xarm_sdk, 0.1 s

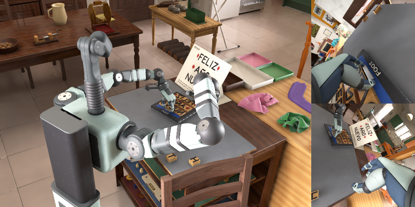R 437 -297 277, 0 0 -100, 97 26 0, 28, tips 12 11 104, 12 68 105, 5 37 63, -8 34 56. L 611 41 45, 0 -1 -100, 14 99 -1, 30, tips 14 -10 105, 13 -68 105, 5 -38 53, -8 -36 46. Base. Camera -661 -837 1108, 66 50 -55, 61 -79 0
right.set_servo_cartesian([436.6, -296.5, 276.6, 179.9, -0.1, 105.2])
right.set_gripper_position(298)
right.move_thumb(12.2, 11.3, 104.3)
right.move_index(12.3, 67.7, 105.3)
right.move_middle(4.7, 36.6, 62.6)
right.move_ring(-8.1, 33.6, 55.5)
left.set_servo_cartesian([610.9, 40.7, 45.2, -179.6, -0.2, 172.0])
left.set_gripper_position(315)
left.move_thumb(13.7, -10.5, 104.6)
left.move_index(13.2, -67.7, 105.2)
left.move_middle(5.5, -38.2, 52.8)
left.move_ring(-8.3, -36.0, 46.4)
base.move(0.0, 0.0, 0.0)

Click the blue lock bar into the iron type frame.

right.set_servo_cartesian([436.4, -296.6, 276.6, 179.8, -0.1, 105.1])
right.set_gripper_position(295)
right.move_thumb(12.2, 11.2, 104.3)
right.move_index(12.3, 67.6, 105.1)
right.move_middle(5.2, 36.7, 62.2)
right.move_ring(-8.2, 33.7, 55.0)
left.set_servo_cartesian([612.1, 39.2, 46.5, -179.6, 0.1, 172.0])
left.set_gripper_position(162)
left.move_thumb(12.7, -17.9, 104.1)
left.move_index(13.7, -60.2, 104.7)
left.move_ring(-8.3, -36.0, 46.3)
base.move(0.1, 0.0, 0.0)
